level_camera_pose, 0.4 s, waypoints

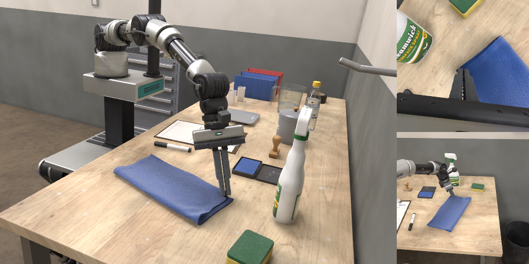R 103 434 707, 21 93 -29, -98 19 -9, 3. Camera 463, 3 36 93, 100 -8 0
R526608427521593471402519491003

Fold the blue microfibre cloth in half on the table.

R529609427522593470402520491016
